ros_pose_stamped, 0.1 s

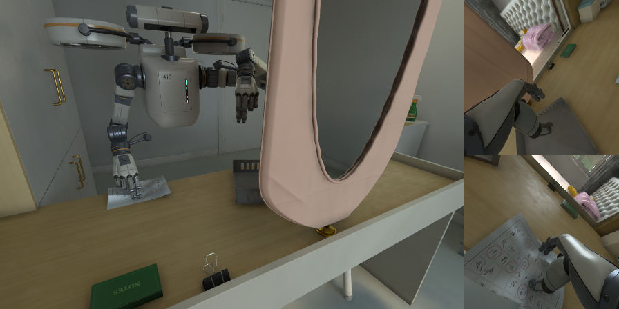R 299 -226 15, -1 0 -100, 100 8 -1, 63, tips 15 8 125, 23 86 125, 6 86 125, -10 40 66, -22 39 59. L 422 146 284, 1 -1 -100, -89 45 -1, 54, tips 15 -12 124, 24 -82 126, 6 -82 125, -10 -40 66, -21 -39 59. Camera 1089 -229 438, -83 43 -36, 45 89 2
right_pose: {position: {x: 0.2992, y: -0.2263, z: 0.0153}, orientation: {x: -0.678, y: -0.735, z: 0.002, w: 0.003}}
right_gripper: {position: 0.0626}
right_thumb: {thumb_x: 0.0152, thumb_y: 0.0079, thumb_z: 0.1245}
right_index: {index_x: 0.0234, index_y: 0.0855, index_z: 0.1254}
right_middle: {middle_x: 0.0061, middle_y: 0.0856, middle_z: 0.1251}
right_ring: {ring_x: -0.0099, ring_y: 0.0399, ring_z: 0.0664}
right_little: {little_x: -0.0217, little_y: 0.0388, little_z: 0.0592}
left_pose: {position: {x: 0.4220, y: 0.1461, z: 0.2843}, orientation: {x: -0.525, y: 0.851, z: -0.007, w: 0.002}}
left_gripper: {position: 0.0545}
left_thumb: {thumb_x: 0.0149, thumb_y: -0.0121, thumb_z: 0.1243}
left_index: {index_x: 0.0236, index_y: -0.0815, index_z: 0.1256}
left_middle: {middle_x: 0.0064, middle_y: -0.0817, middle_z: 0.1252}
left_ring: {ring_x: -0.0101, ring_y: -0.0405, ring_z: 0.0656}
left_little: {little_x: -0.0213, little_y: -0.0393, little_z: 0.0592}

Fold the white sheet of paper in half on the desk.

right_pose: {position: {x: 0.2940, y: -0.2259, z: 0.0143}, orientation: {x: -0.678, y: -0.735, z: 0.001, w: 0.004}}
right_gripper: {position: 0.0630}
right_thumb: {thumb_x: 0.0152, thumb_y: 0.0075, thumb_z: 0.1238}
right_index: {index_x: 0.0235, index_y: 0.0857, index_z: 0.1247}
right_middle: {middle_x: 0.0063, middle_y: 0.0856, middle_z: 0.1256}
right_ring: {ring_x: -0.0098, ring_y: 0.0400, ring_z: 0.0660}
right_little: {little_x: -0.0215, little_y: 0.0388, little_z: 0.0591}
left_pose: {position: {x: 0.4221, y: 0.1461, z: 0.2843}, orientation: {x: -0.525, y: 0.851, z: -0.007, w: 0.002}}
left_gripper: {position: 0.0542}
left_thumb: {thumb_x: 0.0150, thumb_y: -0.0119, thumb_z: 0.1243}
left_middle: {middle_x: 0.0065, middle_y: -0.0814, middle_z: 0.1252}
left_ring: {ring_x: -0.0101, ring_y: -0.0404, ring_z: 0.0652}
left_little: {little_x: -0.0210, little_y: -0.0393, little_z: 0.0591}
